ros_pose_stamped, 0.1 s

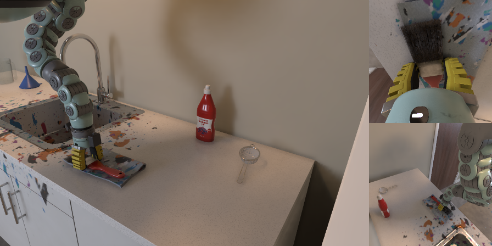R 143 -100 26, -1 -6 -100, 100 7 -1, 47. Camera -323 -785 520, 76 51 -41, 57 -82 2
pose: {position: {x: 0.1431, y: -0.0999, z: 0.0260}, orientation: {x: 0.680, y: 0.733, z: -0.024, w: 0.018}}
gripper: {position: 0.0474}

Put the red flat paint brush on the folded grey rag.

pose: {position: {x: 0.1435, y: -0.0990, z: 0.0240}, orientation: {x: 0.680, y: 0.733, z: -0.024, w: 0.018}}
gripper: {position: 0.0386}
